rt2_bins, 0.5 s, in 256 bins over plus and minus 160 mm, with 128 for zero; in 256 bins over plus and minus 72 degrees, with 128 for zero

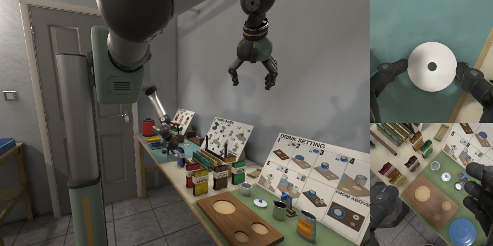R 414 -424 1321, 45 45 -77, 71 -71 0, 79, tips 0 -49 145, 23 47 146, 0 47 147, -23 48 147. L 453 281 820, 48 22 -85, 37 -93 -3, 53, tips 0 37 145, 23 -85 142, 0 -34 146, -23 -88 140. Base. Camera -33 -860 1296, 42 89 -19, 90 -43 -1

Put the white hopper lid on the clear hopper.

0 128 128 128 128 128 128 95 128 128 128 128 128 128 128 128 128 128 128 128 128 128 139 128 128 128 180 128 121 126 128 132 130 128 138 125 128 131 130 128 128 128
